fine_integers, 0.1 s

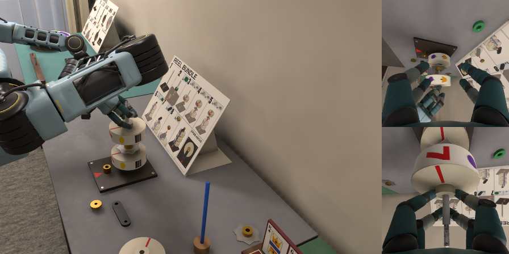R 441 -43 202, 63 -26 -73, 39 92 1, 29, tips 18 -22 130, 19 23 130, -19 6 125, -19 -6 125. L 456 149 176, 3 -68 -73, 100 4 0, 58, tips 18 37 131, 19 -37 131, -19 -37 131, -19 37 131. Base. Camera -70 -842 768, 59 61 -53, 74 -67 5
44066,-4311,20242,4789,23546,-1738,2875,1803,-2227,13002,1857,2268,12987,-1857,580,12506,-1857,-601,12520,45585,14892,17619,17398,18139,-6884,5803,1808,3703,13094,1857,-3720,13124,-1857,-3719,13131,-1857,3683,13112,0,0,0

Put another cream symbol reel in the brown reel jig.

43970,-4419,20094,4776,23556,-1749,1377,1813,-722,12502,1857,-231,11987,-1857,-20,12205,-1857,-1,12220,45578,14899,17623,17405,18146,-6876,5825,1810,3704,13093,1857,-3738,13138,-1857,-3740,13133,-1857,3700,13114,-3,-8,0
